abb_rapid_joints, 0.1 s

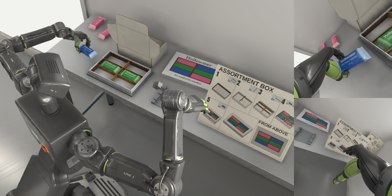R joints 98 73 -50 108 -94 105 -148, 408 -368 299, 0 0 -100, 100 0 0, 96, tips 15 -12 123, 21 106 124, 4 106 125, -13 107 122, -28 104 102. L joints 81 91 -83 103 74 -54 25, 453 501 55, 1 1 -100, -99 -15 -1, 43, tips 15 -17 124, 23 -75 125, 6 -75 125, -10 -41 59, -21 -40 53. Torso joints 378. Base. Camera -198 -866 1329, 40 50 -76, 75 -66 -3
T_ROB_R: MoveAbsJ [98.4,72.5,-49.6,108.0,-94.0,104.8,-147.9], vmax, fine, tool0;
T_ROB_R: g_MoveTo 96.0;
T_ROB_R: Set_thumb [14.9,-12.0,123.1];
T_ROB_R: Set_index [21.1,105.7,124.2];
T_ROB_R: Set_middle [3.9,106.3,125.3];
T_ROB_R: Set_ring [-12.6,106.7,121.6];
T_ROB_R: Set_little [-28.2,104.4,102.2];
T_ROB_L: MoveAbsJ [81.4,91.0,-82.6,102.6,74.3,-54.2,25.5], vmax, fine, tool0;
T_ROB_L: g_MoveTo 43.0;
T_ROB_L: Set_thumb [14.8,-17.3,124.3];
T_ROB_L: Set_index [23.4,-75.5,125.3];
T_ROB_L: Set_middle [6.0,-75.3,124.9];
T_ROB_L: Set_ring [-9.6,-40.6,59.1];
T_ROB_L: Set_little [-21.1,-39.8,53.2];
Set_torso [378.4];
Set_base [0.0,0.0,0.0];

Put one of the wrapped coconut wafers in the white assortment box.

T_ROB_R: MoveAbsJ [98.4,72.6,-49.6,108.0,-94.0,104.8,-148.0], vmax, fine, tool0;
T_ROB_L: MoveAbsJ [83.0,87.6,-79.2,112.6,64.7,-67.3,37.8], vmax, fine, tool0;
T_ROB_L: g_MoveTo 28.5;
T_ROB_L: Set_thumb [17.3,-48.6,116.0];
T_ROB_L: Set_index [21.9,-58.2,121.3];
T_ROB_L: Set_middle [5.5,-59.1,119.9];
T_ROB_L: Set_ring [-9.6,-41.4,57.4];
T_ROB_L: Set_little [-20.6,-39.8,52.2];
